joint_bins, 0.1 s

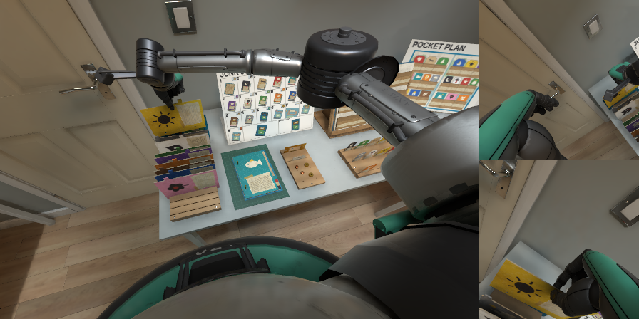R joints 87 7 -93 76 47 -73 77, 575 81 219, 7 0 -100, 100 0 7, 0, tips 15 41 124, 17 54 124, 6 45 63, -10 43 56, -22 42 51. L joints 104 70 -57 116 86 -102 43, 407 274 507, 0 0 -100, -100 0 0, 96, tips 15 12 123, 21 -106 124, 4 -106 125, -13 -107 122, -28 -104 102. Torso joints 358. Base. Head -14 54. Camera 83 -18 578, 54 -14 -83, -25 -97 1

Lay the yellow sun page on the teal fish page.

130 134 133 134 135 122 131 0 128 128 128 128 128 128 128 128 128 128 128 128 128 128 128 127 128 128 129 128 129 128 255 128 128 128 128 128 128 128 128 128 128 128 128 128 128 128 129 128 128 128 128 128
